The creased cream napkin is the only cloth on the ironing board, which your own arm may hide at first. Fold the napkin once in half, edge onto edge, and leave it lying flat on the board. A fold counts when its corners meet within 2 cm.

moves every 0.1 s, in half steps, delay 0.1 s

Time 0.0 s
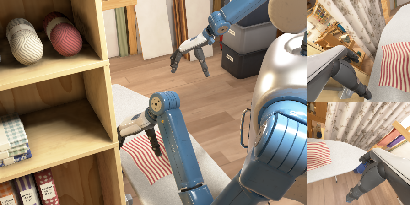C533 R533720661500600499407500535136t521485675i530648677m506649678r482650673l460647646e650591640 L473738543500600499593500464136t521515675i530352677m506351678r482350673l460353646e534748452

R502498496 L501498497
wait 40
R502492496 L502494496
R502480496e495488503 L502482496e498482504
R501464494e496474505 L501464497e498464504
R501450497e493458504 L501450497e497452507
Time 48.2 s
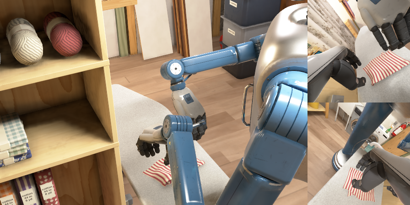C533 R529751584496600507555508417049t522532677i530603678m506603678r482603673l461606655e612683638 L494750545497600506557507418050t521468676i530396678m506398678r482397673l461394655e524728411

R490562492492494495500t500495500i500500501 L476562541493488497500t500503501i500500501m500499501
R493562493495492496500i500501500 L480566536495488496500i500499500
R496562493495492496500 L483566530495488496500
R497552495495494496500 L490562518496490498500e506500532
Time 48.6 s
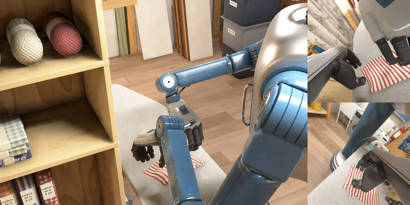C533 R526765582500600501560500420049t522532676i530602678m506602678r482603673l461606655e607690633 L489764554502600500564499423049t521468677i530398678m506398678r482397673l461394655e526729424

R498542497496496498500 L495550510497492499500
R498528497497498499500 L497536502498494501500
R501518497498498501500 L500522500500496500500
L501510497
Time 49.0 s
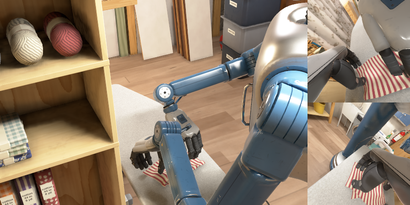C533 R525775581503600497562496422050t521531676i530602678m506602678r482603673l461606655e604694630 L487776557504600496569495428050t521469677i530397678m506398678r482397673l461394655e528730429

hold
hold
hold
hold
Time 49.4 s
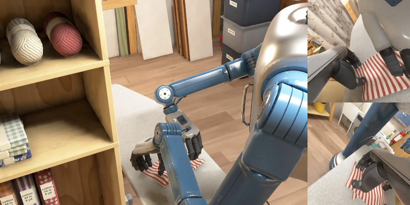C533 R525776581503600497563496422050t521531676i530602678m506602678r482603673l461606655e604694630 L487777557504600497569495428050t521469677i530397678m506398678r482397673l461394655e528730428

hold
hold
R501504497 L501504497
R501516497 L501516497
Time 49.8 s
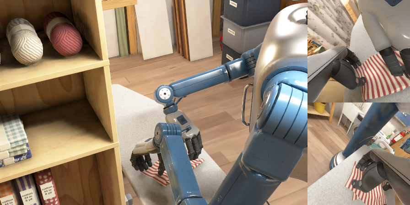C533 R525776581503600497563496422050t521531676i530602678m506602678r482603673l461606655e604694630 L487777557504600497569495428050t521469677i530397678m506398678r482397673l461394655e528730428

R502520496 L502520496
R502514496 L502514496
R502504499 L502506496
R502502499 L502506496
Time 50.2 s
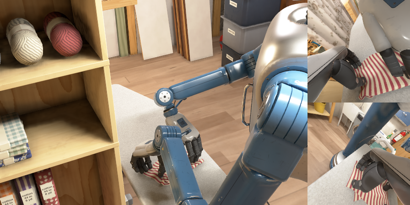C533 R525779581503600497563496422050t521531676i530602678m506602678r482603673l461606655e604695629 L487780557504600497569495428049t521469677i530398678m506398678r482397673l461394655e529730428

hold
Rt500499501 L502504496
Rt500502500i500498500m500497500r500497500l500497500 Lt500496499i500502500m500503500r500503500l500503500
R504502495t500504500i500496500m500495500r500495500l500495500 L506504494t500495500i500504500m500504500r500505500l500505500
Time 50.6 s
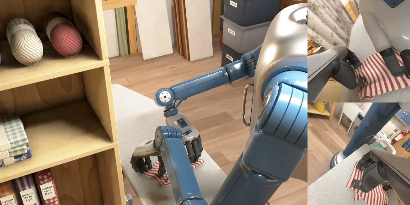C533 R525780581502600497563496422049t521531676i530602678m506602678r482603673l461606655e604695629 L487780557503600497569496428049t521469677i530398678m506398678r482397673l461394655e529730428

R505502492t500504500m500495500r500495500l500495500 L507504493t500495500m500505500r500505500l500505500
R506502491499500498500t500499500i500496500m500495500r500495500l500495500 L508504490i500504500m500504500r500505500l500505500
R508502490i500496500m500495500r500495500l500495500 L508504490t500496500i500505500m500504500r500505500l500505500
R508502490i500496500m500495500r500495500l500495500 L508504490t500496500m500504500r500505500l500505500
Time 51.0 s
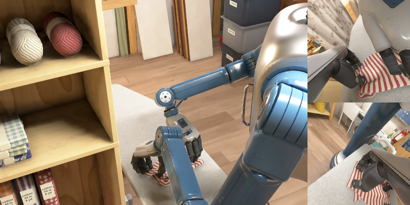C533 R526779581502600498563497422044t521531677i530598678m506596678r483597673l461600655e604695629 L488780557503600497569496428041t522464677i530400678m506403678r482403673l461400655e530730427

R507500488i500496500m500495500r500495500l500494500 L508504490t500496500i500505500m500504500r500505500l500505500
R507500488i500496500m500495500r500495500l500494500 L508504490t500496500i500501500m500504500r500505500l501505500
R506500491i500496500m500495500r500495500l501494500 L508504490t500496500m500505500r500505500l501506500
R506502491i500496500m500495500r500495500l501494500 L508504490t500496500m500505500r500505500l500505500
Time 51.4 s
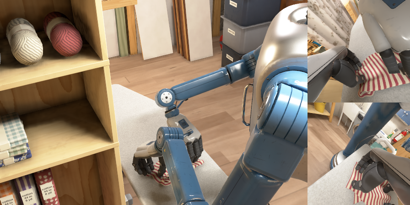C533 R527779580502600498563497422041t521529677i530592678m506590678r483590673l460592655e605695629 L489780556503600498569496428032t522459677i530402678m506408678r482410673l461407655e530731426

R506502491i500496500m500495500r500495500l500494500 L508504490t500496500m500505500r500505500l500505500
R508500490i500496500m500495500r500495500l500494500 L508504490t500496500m500505500r500505500l500505500
R508500490i500496500m500495500r500495500l500494500 L508504490t500496500m500505500r500505500l500505500
R506500491t500502500i500496500m500495500r500495500l500494500 L508504490t500496500m500505500r500505500l500505500
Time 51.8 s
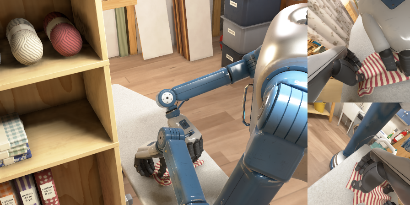C533 R528779579502600498563497422035t521529677i530587678m506583678r483584673l461585655e606695629 L490780555503600498569496428024t522454677i530401678m506415678r482416673l461414655e531731425

R506502491i500496500m500495500r500495500l500494500 L508504490t500496500m500505500r500506500l500505500
R506502491i500495500m500495500r500495500l500494500 L507504488t499496500m500505500r500506500l500505500
R508502490i500495500m500495500r500495500l500494500 L507504488t499496500m500505500r500506500l500505500
R508502490i500495500m500495500r500495500 L505504490t500496500m500505500r500506500l500505500
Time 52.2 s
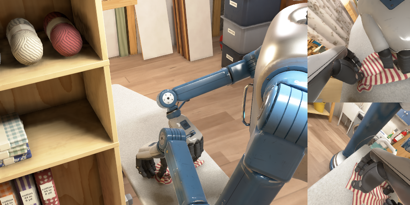C533 R528779578502600498563497422030t521528677i530582678m506577678r482577673l461577655e606695629 L491780554503600498569496428016t522449677i530401678m506421678r482423673l461420655e532731424

R508502490i500495500m500495500r500495500 L506504491t500496500m500505500r500505500l500505500
Ri500495500m500496500r500496500 Lt500496500m500505500
Ri500495500 Lt500496500m500505500
Ri500494500 Lt500495500
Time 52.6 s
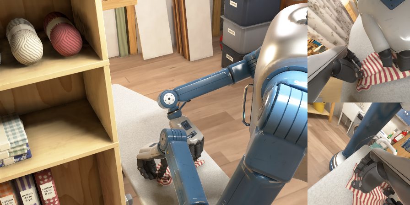C533 R529779577502600498563497422024t521528677i530576678m506571678r482571673l461573655e607696629 L492780553503600498569496428009t521444677i530401678m506427678r482430673l461426655e532731423

Rt501512499i500498499m500499499 Lt500495500
Rt501520498i499496498m500497499 Lt500494499m500501499
Rt502524496i499494497m500496498 Lt500493497i500504499m500504498r500492500l500493500
Rt502521496i499492498m500496498 Lt501486495i500508498m500506497r500493500
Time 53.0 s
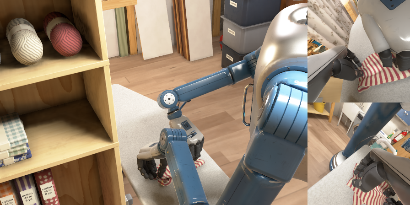C533 R529780577502600497563496422011t521537676i530570677m506569677r482570673l461573655e607696629 L492780553503600497569495428005t522442678i529402678m506428679r482430673l461427655e532731424

Rt501513497i500493498 Lt501481493i500511498m501508497
L501504494i500507499
R501494497t501511497i499492497 L501502494t500485494
R501488497i499492497 L501496494
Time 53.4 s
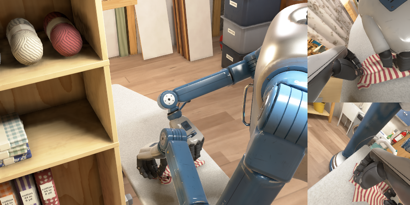C533 R530780577503600497563496422000t522549675i530568677m506566676r482570673l461573655e607696628 L492780553504600497569495428000t524435675i530412677m506428679r482423673l461420655e532731424

R501480497 L501486494500500500500
R500470500503502501500t501511497 L501472497501502502500
R498458501504502502500 L500460500
R498448504 L499450503504502502500
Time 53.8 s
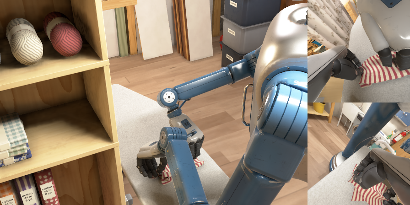C533 R529776577503600498563496422000t522550675i530568677m506566676r482570673l461573655e607695629 L492777553503600497569496428000t526432674i530411677m506429679r482423673l461420655e532731423

R496442509504502502500t501511497 L496442509504504502500
R492434517504502502500 L493434514504504502500
R489428524504502502500 L491426523505504504500
R483424530504502502500 L488424526505506504500
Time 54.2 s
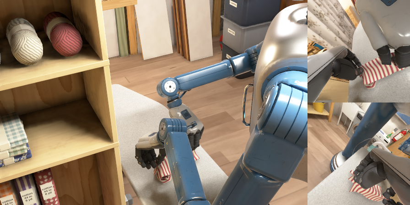C533 R528764579500600500562500421000t522550675i530568677m506566676r482570673l461573655e608690633 L490766555501600500567499426000t526432674i530411677m506429679r482423673l461420655e529730425

R481424533505502504500 L486424533503506505500e460482542
R480422539505502504500 L483422537505506504500
R480426539504504502500 L484424539505506504500
R480426539506504501500 L483426537505506504500
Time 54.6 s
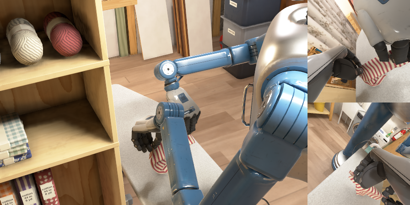C533 R524748587497600503561505421000t522550675i530568677m506566676r482570673l461573655e607683638 L487750563498600503564504423000t526432674i530411677m506429679r482423673l461420655e522727433

R480426539507502503500e480448527 L483424537505506504500
R480424536507502503500e482442531 L484424534505504504500
R483424532505502504500e485454521 L486424530505504504500
R487426525504502502500e487456520 L491426523505504504500
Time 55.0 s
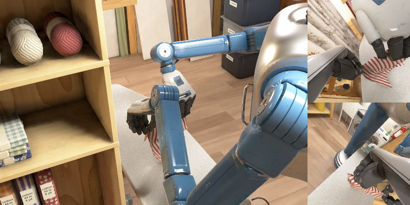C533 R519733596495600508559509420000t522550675i530568677m506566676r482570673l461573655e605673644 L483734571495600507561508421000t526432674i530410677m506429679r482423673l461420655e516723443

R492432517504502502500e487452520 L494430516505504504500
R495442508504502502500e491464515 L497444507504504502500
R499456503 L498458501504504502500
R499468498501502502500 L499470498
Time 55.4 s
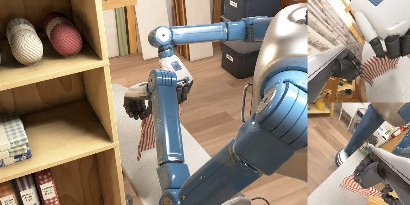C533 R517719601493599510557513419000t521550675i530568677m506566676r482570673l461573655e603663648 L481720576493599510558512420000t526431674i530410677m506429679r482423673l461420655e511718449

R501480497 L501478497
hold
R502498499
hold
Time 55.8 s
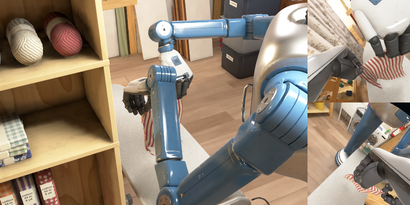C533 R516714601492599511557513419000t521551675i530568677m506566676r482570673l461573655e603662648 L481716576492599511557513419000t526431674i530410677m506430679r482423673l461420655e510717450

hold
hold
hold
hold
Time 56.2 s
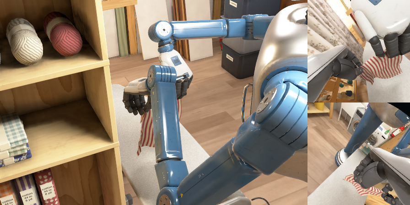C533 R516714601492599511557513419000t521551675i530568677m506566676r482570673l461573655e603662648 L481716576492599511557513419000t526431674i530410677m506430679r482423673l461420655e510718450

hold
hold
hold
hold
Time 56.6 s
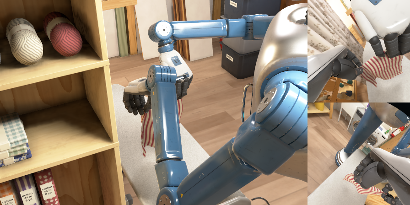C533 R516714601492599511557513419000t521551675i530568677m506566676r482570673l461573655e603662648 L481716576492599511557513419000t526431674i530410677m506430679r482423673l461420655e510718450

R498498497503500501500 L497500499
R493502497 L492502503501502502500
R487506499503500501500 L484504505503502501500
R484508501504502502500 L478508507504502502500
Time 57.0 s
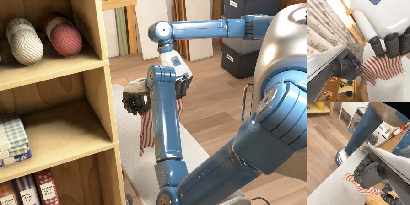C533 R516715602492599512557514419000t521551675i530568677m506566676r482570673l461573655e602662648 L480717577492599511557513419000t526431674i530410677m506430679r482423673l461420655e509717450

R481508500 L475510509504502502500
R479510501504502502500 L471510511505502504500
R479510501505502504500 L471510511507502503500
R478510500505502504500 L471512511
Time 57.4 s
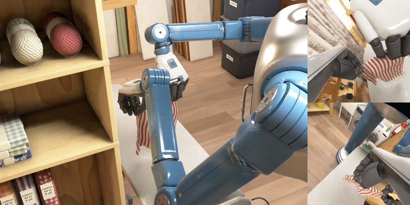C533 R511717603491599514555516418000t521551675i530568677m506566676r482570673l461573655e599664647 L474719579491599513555516418000t526430673i530410677m506430678r482423673l461420655e508717449

R481510500 L475508509504502502500
R486508500502502503500 L480506506505502504500
R491504501 L487504501
R496502498 L493504500
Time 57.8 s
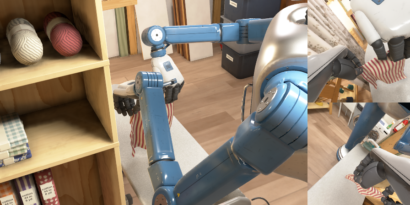C533 R507720604490598516554519418000t521551675i530568677m506566676r482570673l461573655e597665646 L469722582490598515554519418000t526430673i530410677m506430678r482423673l461420655e507716449

R504504491501500502500 L501504494
R509512485 L509510487503500501500
R515520476 L515520479
R519528471 L519530471
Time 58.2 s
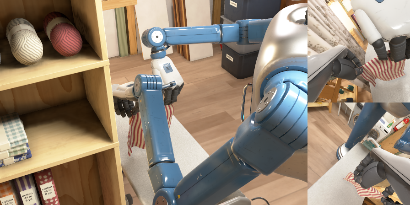C533 R507722603489598517553520418000t521551675i530568677m506566676r482570673l461573655e597666646 L468723582489598517554520418000t526430673i530410677m506430678r482423673l461420655e508717447

R523534466 L523538466e515516464
R526540462 L524540463
R526542459 L526542462
R526542459 L526542459
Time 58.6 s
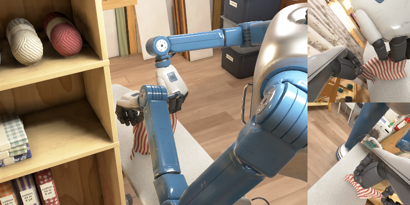C533 R511729596489598517553521418000t521551675i530568677m506566676r482570673l461573655e600669645 L472731576489598517554521418000t526430673i530410677m506430678r482423673l461420655e512721439

R526540459 L526542462
R526540459 L526542462
R526538459 L526542462
R529540460 L526542459
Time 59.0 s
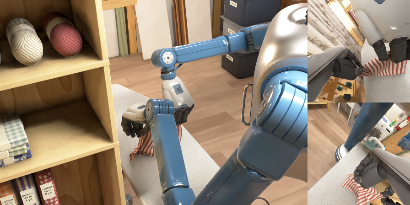C533 R517739588489598517553521418000t521551675i530568677m506566676r482570673l461573655e603673643 L478740568489598517553521418000t526430673i530410677m506430678r482423673l461420655e518725429

R530538457 L528540458
R529538460 L527540461
R529538460 L527540461
R531538459 L530538462
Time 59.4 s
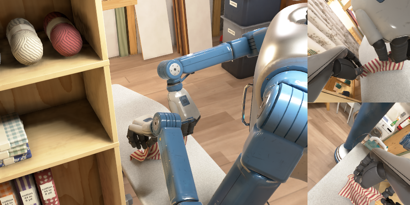C533 R522748580489598517553521418000t521551675i530568677m506566676r482570673l461573655e605677641 L483749560489598517554521418000t526430673i530410677m506430678r482423673l461420655e524729419

R531538459 L532538461e522506460
R532534461 L532538461e522506460
R536534460 L533536460e526504459
R536534460500500500500 L535534461e527504461
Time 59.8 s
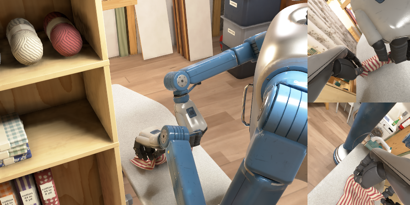C533 R529756572489598517553520418000t521551675i530568677m506566676r482570673l461573655e608681639 L490758552489598517553520418000t526430673i530410677m506430678r482423673l461420655e530730410

R539532461 L537532462e530504462
R539530461 L540532462e531504463
R545526462 L543526463e532502465
R546522464 L544524465e533502467
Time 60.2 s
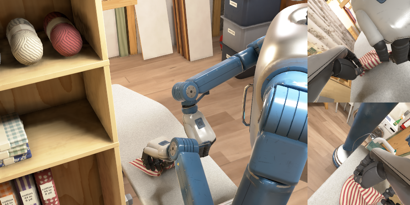C533 R537764564489598518553521418000t521551675i530568677m506566676r482570673l461573655e612685637 L497765544489598517553521418000t526430673i530409677m506430678r482423673l461420655e537731400

R543516470 L541518471e529500474
R535508477 L535510477e523500483
R526502486 L526504486e515500490
R518500491 L518502491e510502496
